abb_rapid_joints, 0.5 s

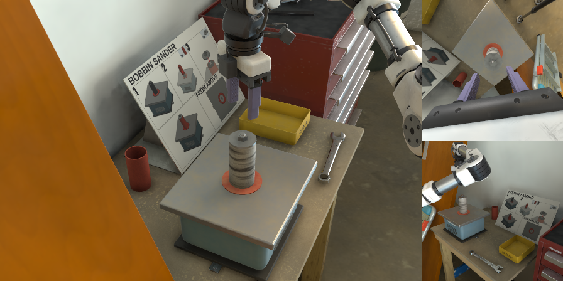R joints 51 113 -65 118 -58 99 16, 591 102 352, 0 0 -100, -86 51 0, 60. Torso joints 605. Base. Camera 250 823 877, 40 -69 -61, -88 -48 -3
MoveAbsJ [50.6,113.3,-65.3,117.8,-57.6,98.9,15.6], vmax, fine, tool0;
g_MoveTo 60.0;
Set_torso [604.8];
Set_base [0.0,0.0,0.0];

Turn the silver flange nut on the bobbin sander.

MoveAbsJ [51.3,114.6,-66.5,118.3,-57.0,97.0,28.6], vmax, fine, tool0;
g_MoveTo 63.0;
Set_torso [603.5];
Set_base [-0.1,0.1,0.0];
